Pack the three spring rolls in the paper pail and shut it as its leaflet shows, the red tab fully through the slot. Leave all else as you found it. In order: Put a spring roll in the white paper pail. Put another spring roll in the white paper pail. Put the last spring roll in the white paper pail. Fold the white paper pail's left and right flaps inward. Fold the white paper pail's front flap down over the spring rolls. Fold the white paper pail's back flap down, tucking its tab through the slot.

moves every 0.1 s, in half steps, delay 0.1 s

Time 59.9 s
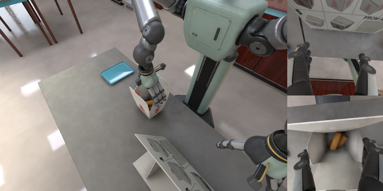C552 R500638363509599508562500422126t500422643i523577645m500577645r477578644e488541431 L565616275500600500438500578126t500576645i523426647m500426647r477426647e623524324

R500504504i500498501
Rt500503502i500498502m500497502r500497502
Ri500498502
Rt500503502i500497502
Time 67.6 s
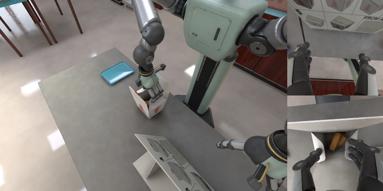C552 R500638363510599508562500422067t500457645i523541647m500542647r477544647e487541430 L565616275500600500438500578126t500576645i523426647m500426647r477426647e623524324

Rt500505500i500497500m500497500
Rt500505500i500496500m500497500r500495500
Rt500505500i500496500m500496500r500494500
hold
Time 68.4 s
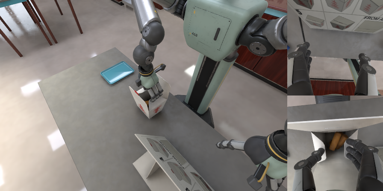C552 R500638363509599508562500422059t500461645i523538647m500538646r477539647e487541430 L565616275500600500438500578126t500576645i523426647m500426647r477426647e623524324

R502506504i500502500m500502500r500501500
R500506504t500498500
R500506504r500501500
R500506502
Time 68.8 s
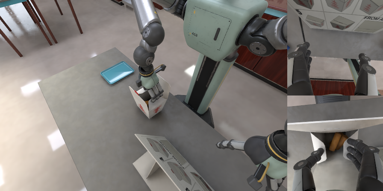C552 R500639363510599508562500422062t500460645i523540647m500540646r477540647e487542430 L565616275500600500438500578126t500576645i523426647m500426647r477426647e623524324

R502508502
R502510504
R500510504
R500510504t500499500
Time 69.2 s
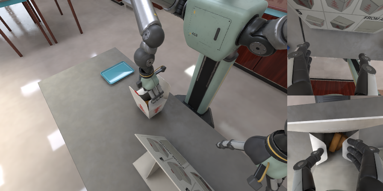C552 R500641363509599508562500422063t500459645i523540647m500540646r477540647e487543430 L565616275500600500438500578126t500576645i523426647m500426647r477426647e623524324

R500508504
R500506504
hold
hold
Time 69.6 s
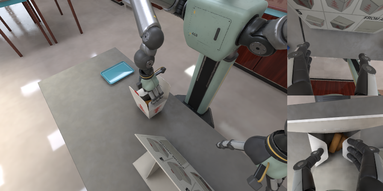C552 R501643363509599508562500422063t500459645i523540647m500540646r477540647e486544430 L565616275500600500438500578126t500576645i523426647m500426647r477426647e623524324

hold
R500502502
R500504502
R500508502t500499500
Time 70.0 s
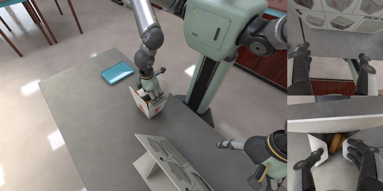C552 R501643363510599508562500422063t500459645i523540647m500540646r477540647e486544429 L565616275500600500438500578126t500576645i523426647m500426647r477426647e623524324

R498510502
R498510504
R498508504
R500508504
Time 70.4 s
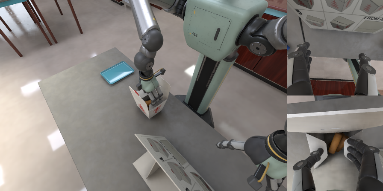C552 R500645364509599508562500422064t500459645i523540647m500540646r477540647e486545429 L565616275500600500438500578126t500576645i523426647m500426647r477426647e623524324

R500508504
R500508504
R500506502
hold
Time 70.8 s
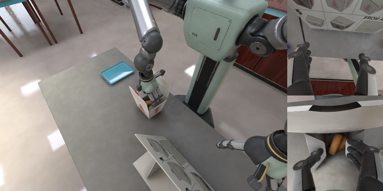C552 R500647364509599508562500422064t500459645i523540647m500540646r477540647e485546429 L565616275500600500438500578126t500576645i523426647m500426647r477426647e623524324

hold
hold
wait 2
R500494502 L494498506500504504500t500499500i500501500m500501500r500501500
R500488500 L489500513501508508500t500495502i500503501m500503501r500503501e511514489
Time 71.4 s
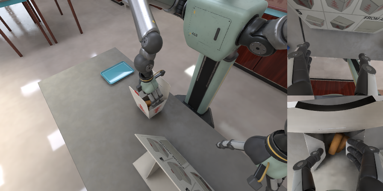C552 R500647363510599508562500422064t500459645i523540647m500540646r477540647e485546429 L565616275499600500439499579126t500576645i523426647m500426647r477426647e624524323

R502482502 L485500519503512512500t500499500i500501500m500501500r500501500e521516486
R504478504 L484498523503516514500t500496500i500504500m500504500r500504500e525514490
R502474502 L480496528503518518500i500504500m500504500r500504500
R500472502e512482501 L476498530506520520500t500496500i500504500m500504500r500504500
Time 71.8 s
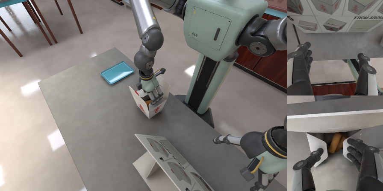C552 R500643363510599508562500422064t500459645i523540647m500540646r477540647e486545429 L561616278491600502447493584125t500572646i523430647m500430647r477430647e629526322

R500472502 L474498528506520520500t500497500i500504500m500504500r500504500
R500474506 L474502526504520520500t500497500i500504500m500504500r500504500
R500476504t500499500i500501500r500501500 L474502526503520518500t500497499i500504499m500504499r500504499
R500474504 L474500528504522520500t500496499i500504499m500504499r500504499
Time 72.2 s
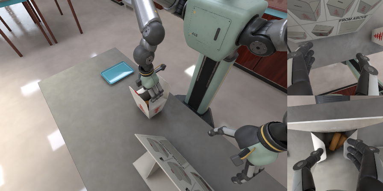C552 R500637363509599508562500422064t500459645i523540647m500540646r477540647e488541430 L555617284477597508462483591115t500568646i523435647m500435647r477435647e636530320

R500478504 L480500524503518516500i500504500m500504500r500504500
R500488502498500500500t500499500 L491500513t500497500i500504500m500504500r500504500
Lt500497500
R500500504 Lt500496500
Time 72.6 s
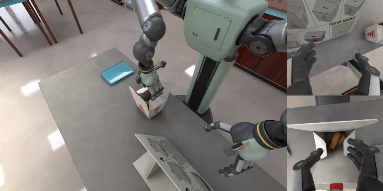C552 R500634363509599507562500422064t500458645i523541647m500540646r477541647e488539431 L552617287470595512472479594106t500564645i523440647m500440647r477440647e639533319

Lt500499500
Lt500495501i500504500m500504500r500504500
Rt500505502i500498502m500498502r500498502 Lt500490502i500507501m500507501r500507501
Rt500527505i500492505m500489505r500492505 Lt500487501i500507501m500507501r500507501
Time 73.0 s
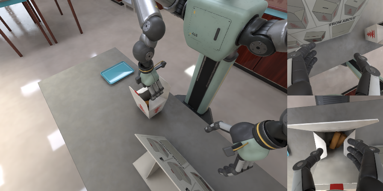C552 R500634363510599507562500422064t500458645i523541647m500540647r477541647e488539432 L552617287470595513472479594097t500559646i523444647m500444647r477444647e640534319

Rt500550502i500481508m500479508r500481508 Lt500488501
Rt500567490i500474507m500473507r500474507 Lt500491500
Rt500563480i500474504m500479504r500474504
hold
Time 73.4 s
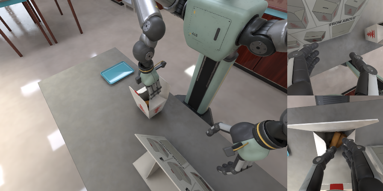C552 R500634363510599507562500422000t500506648i523524656m500522656r477524656e488539432 L552617287470595513472479594083t500548647i523448647m500448647r477448647e640534319

Rt500524485i500488499r500488499
Rt500511492i500493497m500488499r500495498
Rt500503496i500493489m500472487r500493489
Rt500490500i500497473m500474471r500496472
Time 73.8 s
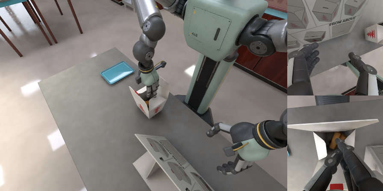C552 R500634363509599507562500422000t500519644i523507654m500530658r477508655e488539432 L552617287470595513472479594081t500547646i523448648m500448648r477448648e640534319

Rt500481502i500502459m500484456r500504458
Rt500482500i500510465m500485459r500510464
Rt500483503i500509482m500485466r500509483
Rt500492500m500500489r500505496
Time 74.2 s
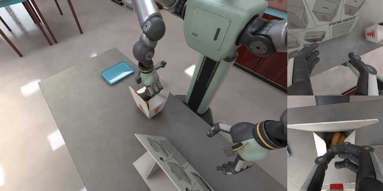C552 R500634363510599507562500422000t500502645i523508611m500511614r477508611e488539432 L552617287470595513472479594080t500546646i523448648m500448648r477448648e640534319

Rt500496500i500504497m500503497r500503497
Rt500500499m500501497r500502497
Lt500510498i500497499m500497499r500497499
Rt500500501 Lt500513498i500494499m500494499r500494499
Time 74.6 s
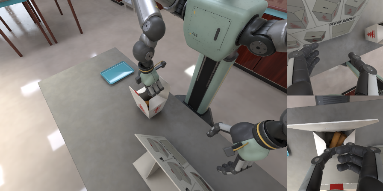C552 R500634363510599507562500422000t500499644i523511608m500513610r477511608e488539432 L552617287470595513472479594082t500548646i523448647m500448647r477448647e640534319

Rm500499499 Lt500513499i500493499m500493499r500493499
hold
Li500498500m500498500r500498500
Rt500501500m500499499
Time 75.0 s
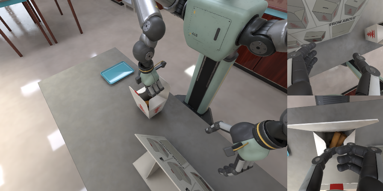C552 R500634363510599507562500422000t500499645i523511608m500512609r477511608e488539432 L552617287470595513472479594100t500559645i523442647m500442647r477442647e640534319

Lt500495500i500501500m500501500r500501500
R500494502 L496498506500502502500t500493500i500505500m500505500r500505500
R500490502498500500500 L491498511500506506500t500495500i500506500m500506500r500506500
R500484504 L487500515503510510500i500505500m500505500r500505500
R500478506496500500500 L484500521503514512500t500498500i500505500m500505500r500505500
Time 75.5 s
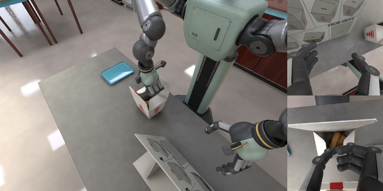C552 R500633363509599507562499422000t500500645i523511608m500511608r477511608e488539432 L551617288469594513475478594092t500555645i523445647m500445647r477445647e640534318

R502474506496502498500 L482500525503516514500t500495500i500505500m500505500r500505500
R502474506496502498500 L480500526503516516500t500498500i500505500m500505500r500505500
R502474504 L480500526503516516500t500498500i500505500m500505500r500505500
R502472504496500500500 L478500526503518518500t500497500i500505500m500505500r500505500
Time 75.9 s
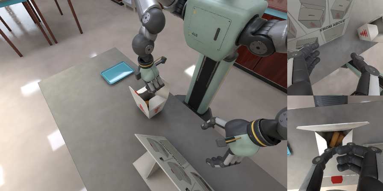C552 R500628364510599504562497421000t500500645i523511608m500511608r477511608e488536435 L546617293460589520489473596083t500552645i523451646m500451646r477451646e643539316

R502472504496502500500 L476500524503518518500i500505500m500505500r500505500
R500474506496502500500 L476500524505518516500t500496500i500505500m500505500r500505500
R500474506496500498500 L476502524505518516500t500496500i500504500m500504500r500504500
R500474506496500498500 L478502524503518518500t500496500i500504500m500504500r500504500
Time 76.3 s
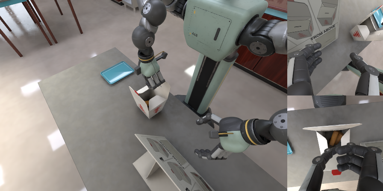C552 R501623364510600501561495421000t500500645i523511608m500511608r477511608e488534438 L541618297454584528504471595076t500550645i523456646m500456646r477456646e644542314

R503476508496502498500 L478502526503518518500t500496500i500503500m500503500r500503500
R507478512494502500500 L478502524503516516500t500496500i500503500m500503500r500503500
R509480513494500498500 L476504524505516516500t500496500i500503500m500503500r500503500
R511482513494500498500 L474504524505518518500t500496500i500503500m500503500r500503500
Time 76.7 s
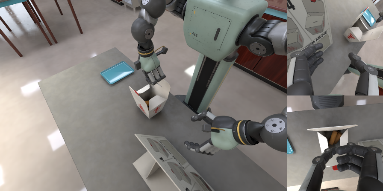C552 R501618365511599498560492421000t500500645i523511608m500511608r477511608e487532442 L536619302448577537520470593068t500546645i523460646m500460646r477460646e644546312

R513486515494500498500 L476504524503518518500t500496500i500503500m500503500r500503500
R517488517492500499500e490496527 L478502524503518518500t500496500i500504500m500504500r500504500e483506491
R520492521492500499500e488498529 L480500526505518518500t500495500e477498494
R520496523492500497500e484504527 L478500526503518516500t500495500i500504500m500504500r500504500e473498494
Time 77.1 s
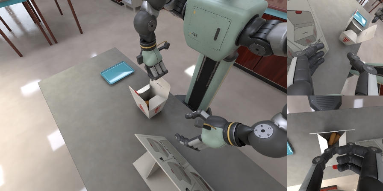C552 R505615368512599492560486421000t500500645i523511608m500511608r477511608e484531450 L529620307444568548538470587059t500541645i523464647m500464647r477464647e640548310

R520498523492500497500 L478502526503518516500t500495500i500503500m500503500r500503500e469502492
R516498523494502498500 L478502524505516518500t500495500i500503500m500503500r500503500e471504492
R518498521494500498500 L480502524505516518500t500495500i500503500m500503500r500503500e469506492
R522500520494500496500 L478500526503518516500t500496499e465508491
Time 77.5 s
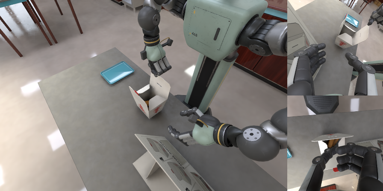C552 R508614372513598486559481422000t500500645i523511608m500511608r477511608e480532456 L524620312443560557553473580051t500536645i523467647m500467647r477467647e634548309

R522502520494500496500 L476500526503518516500t500499500i500501500m500501500r500501500e463512489
R520502521494500498500 L474502524503518518500t500497500i500503500m500503500r500503500e461516487
R517504519496500498500 L476502522505518518500t500498500i500501500m500501500r500501500e461522487
R517506517496500498500 L476500522505516518500t500490498i500505499m500505499r500505499e459524487
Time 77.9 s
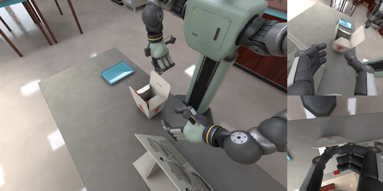C552 R513615376515597482559477423000t500500645i523511608m500511608r477511608e478533460 L519620317445551566567479571046t500533645i523470647m500470647r477470647e626551306

R515510513496500498500 L474504524505516516500t500498500i500502500m500502500r500502500
R513512511 L472506528503516514500t500496500i500504500m500504500r500504500
R509516509 L466510533503512512500t500494499i500503500m500503500r500503500e451520494
R507518508498500500500 L458514533503506508500t500500501i500500501m500500501r500500501e444514498
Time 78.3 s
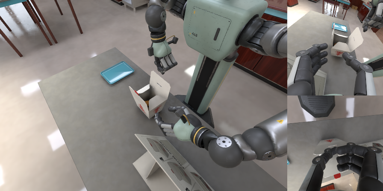C552 R516617377515597480559475423000t500500645i523511608m500511608r477511608e476535462 L514621322448544573576484563039t500529645i523472646m500472646r477472646e620555304

R504520506 L457520537t500499500i500501500m500501500r500501500
R500522504 L461520535t500501501
R500518502 L470516530
R500512502 L480510522
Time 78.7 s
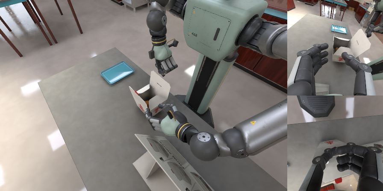C552 R516622378515597479559474423000t500500645i523511608m500511608r477511608e475538461 L504626329449541575578486561035t500527645i523474647m500474647r477474647e608557304

L489504515
R500500504
hold
hold
